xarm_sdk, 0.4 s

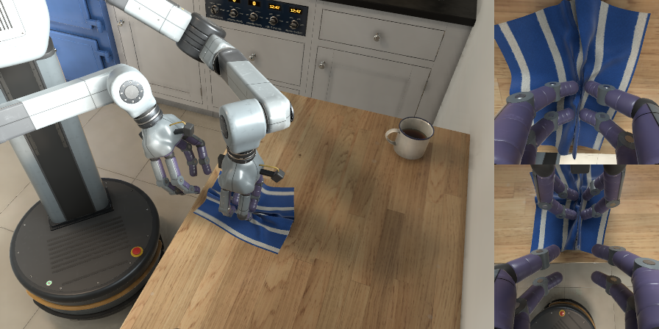R 537 341 971, 33 33 -88, 71 -70 0, 44, tips 22 -32 176, 22 31 176, -22 31 176, -22 -31 176. L 629 428 926, 0 0 -100, 72 -70 0, 8, tips 22 20 173, 22 -7 171, -22 -12 172, -22 13 172. Camera 1226 172 1757, -63 28 -73, 41 91 0
right.set_servo_cartesian([536.8, 341.3, 970.7, 179.9, -27.9, 45.7])
right.set_gripper_position(246)
right.move_thumb(22.1, -31.9, 176.1)
right.move_index(22.1, 31.1, 175.9)
right.move_middle(-22.1, 31.0, 176.0)
right.move_ring(-22.1, -31.3, 176.3)
left.set_servo_cartesian([628.6, 428.1, 925.5, 180.0, -0.2, 45.8])
left.set_gripper_position(42)
left.move_thumb(22.3, 19.6, 173.1)
left.move_index(22.1, -7.2, 171.3)
left.move_middle(-22.1, -11.8, 171.8)
left.move_ring(-22.1, 13.5, 172.2)

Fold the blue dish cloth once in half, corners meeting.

right.set_servo_cartesian([537.0, 341.3, 970.4, 179.9, -27.9, 45.7])
right.move_index(22.1, 31.3, 176.0)
right.move_middle(-22.1, 31.4, 176.1)
right.move_ring(-22.1, -31.7, 176.3)
left.set_servo_cartesian([628.7, 428.4, 925.2, 180.0, -0.2, 45.8])
left.set_gripper_position(82)
left.move_thumb(22.3, 21.6, 175.1)
left.move_index(22.1, -12.2, 175.0)
left.move_middle(-22.1, -16.5, 175.1)
left.move_ring(-22.1, 18.2, 175.3)
